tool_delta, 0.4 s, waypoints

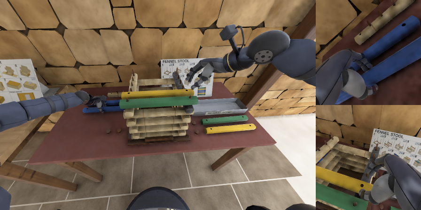R 139 241 373, -52 85 -4, -8 0 100, 41, tips 15 19 124, 23 75 125, 6 75 126, -10 40 66, -21 39 60. L -393 555 520, 0 100 0, 8 0 -100, 41, tips 15 -18 124, 23 -75 126, 6 -75 125, -10 -41 62, -22 -40 55. Base. Head -1 45. Camera 568, 0 71 71, 100 0 0

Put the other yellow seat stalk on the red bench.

R500500500500500500499t500500500i500499500m500499500r500500500l500500500 L500500351500500500501t500500500i500500500m500500500r500501504l501501503 B500500500
